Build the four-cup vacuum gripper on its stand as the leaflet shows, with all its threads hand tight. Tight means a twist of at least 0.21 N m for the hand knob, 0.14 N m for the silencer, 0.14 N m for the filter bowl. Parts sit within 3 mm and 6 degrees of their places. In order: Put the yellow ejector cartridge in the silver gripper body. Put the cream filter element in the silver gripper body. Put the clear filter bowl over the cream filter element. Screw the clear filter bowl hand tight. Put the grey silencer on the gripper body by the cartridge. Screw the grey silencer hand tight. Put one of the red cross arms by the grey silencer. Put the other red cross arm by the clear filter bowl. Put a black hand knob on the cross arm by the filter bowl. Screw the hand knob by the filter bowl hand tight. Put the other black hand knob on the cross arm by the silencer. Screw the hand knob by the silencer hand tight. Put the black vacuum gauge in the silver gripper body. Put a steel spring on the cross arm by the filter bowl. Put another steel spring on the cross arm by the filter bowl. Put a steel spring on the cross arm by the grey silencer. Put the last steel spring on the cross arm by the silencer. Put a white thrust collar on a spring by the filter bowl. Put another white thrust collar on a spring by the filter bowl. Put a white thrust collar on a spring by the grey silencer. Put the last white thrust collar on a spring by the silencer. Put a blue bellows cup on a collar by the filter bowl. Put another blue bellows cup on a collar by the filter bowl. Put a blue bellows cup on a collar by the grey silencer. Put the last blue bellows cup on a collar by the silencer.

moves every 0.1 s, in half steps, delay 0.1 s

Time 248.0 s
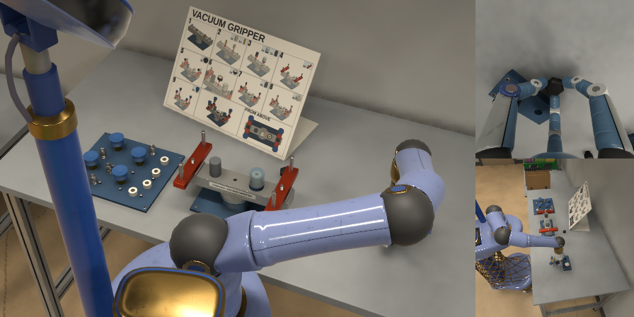C543 R592781487501600501400501507026t500478647i519511647m482511647e568685416

Rt500501499i498499499m502499499
Rt500505497i492495496m508495496
Rt500510495i486492492m514492492
Rt500514494i483490490m517490490
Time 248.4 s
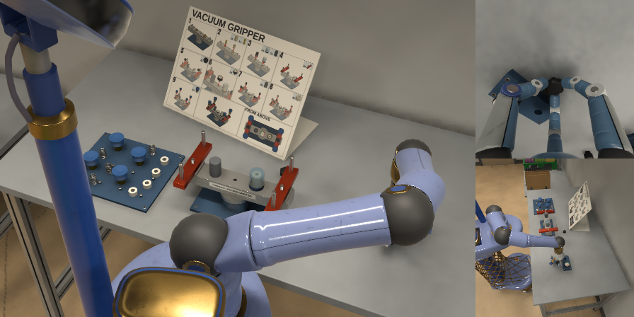C543 R592781487501600501400501507023t500480646i517510647m483509647e568685416

hold
hold
Ri485491492m516492491
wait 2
R502496499
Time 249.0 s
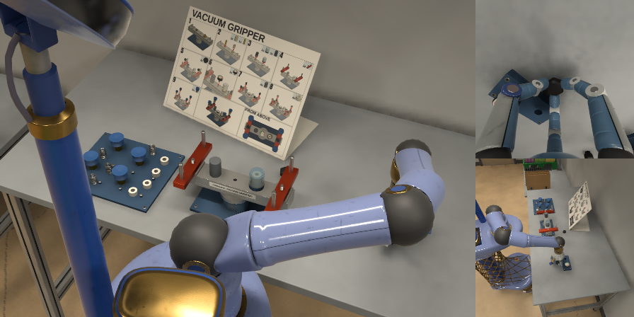C543 R592781487501600501400501507021t500481646i516510646m484509646e568685416

R502492499
R500486500
R500478500
R500470500
